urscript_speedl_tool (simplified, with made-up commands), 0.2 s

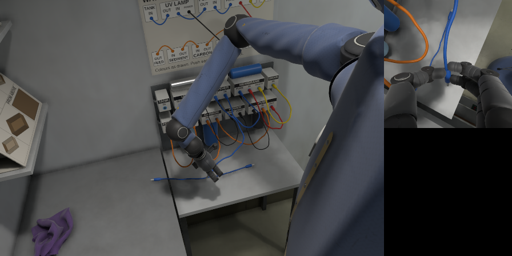R -3 1027 1009, 26 91 33, 55 14 -82, 4, tips 0 -15 158, 15 7 162, -15 14 160. Base. Camera 1883, -6 61 79, 100 9 0

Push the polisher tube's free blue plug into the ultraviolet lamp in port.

speedl(in_tool([0.086, -0.122, -0.149, -0.10, -0.16, 1.10]), a=5)
rq_move(255)
set_thumb([0.000, 0.005, -0.005])
set_index([0.000, -0.005, -0.005])
set_middle([0.000, -0.006, -0.006])
set_base([0.000, 0.000, 0.00])
